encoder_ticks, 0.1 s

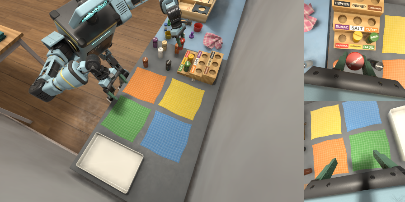R joints 134 51 -78 110 82 -85 45, 568 -217 203, 48 13 -87, 26 -97 0, 110. L joints -22 129 60 95 93 -69 46, 621 337 167, 42 4 -91, 9 -100 0, 41. Torso joints 327. Base. Camera 1007 -425 927, -31 32 -89, 78 63 -4
3568,2623,1155,3302,2986,1079,2561,110,1795,3514,2730,3129,3110,1262,2575,41,327,0,0,2048

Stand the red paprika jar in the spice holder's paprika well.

3568,2624,1155,3302,2986,1079,2561,110,1770,3529,2731,3029,3132,1275,2490,31,327,0,0,2048
